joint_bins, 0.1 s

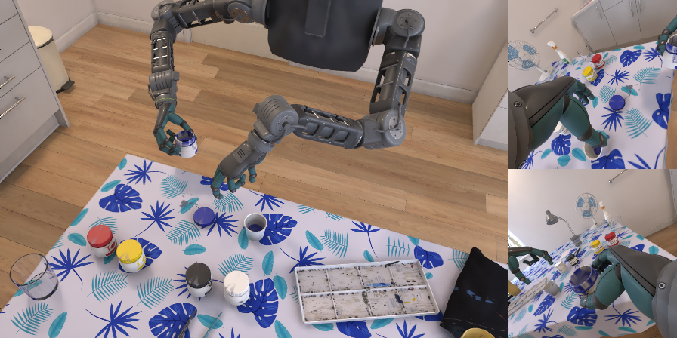R joints -23 68 7 124 73 -17 64, 499 -264 108, 29 86 -42, 95 -31 0, 52, tips 15 12 124, 25 79 125, 6 80 125, -10 43 56. L joints 62 6 -47 79 43 -82 10, 622 -56 148, 0 2 -100, -76 65 1, 80, tips 15 1 124, 24 -94 126, 6 -94 125, -10 -40 66. Torso joints 205. Base. Camera 1212 184 919, -64 -21 -74, -34 94 2

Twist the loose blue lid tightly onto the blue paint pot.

129 128 128 128 127 128 129 99 128 128 128 128 128 128 128 128 128 128 128 128 135 119 121 110 129 137 129 213 128 128 128 128 128 128 128 128 128 128 128 128 128 128 128 128
